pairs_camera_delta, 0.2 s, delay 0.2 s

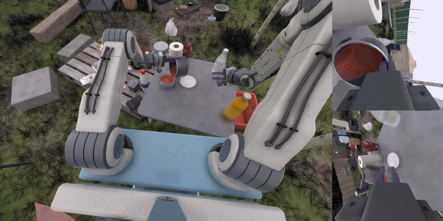R 275 -198 709, -25 -30 92, 22 91 36, 17. L 81 -327 788, 94 -18 31, 18 -51 -84, 4. Camera 752, 0 -47 -88

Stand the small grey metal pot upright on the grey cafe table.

R: position x=+0 y=+0 z=+0 | L: position x=+38 y=+27 z=-11 rotation rx=-4.0 ry=-12.9 rz=+15.3 grip=-4
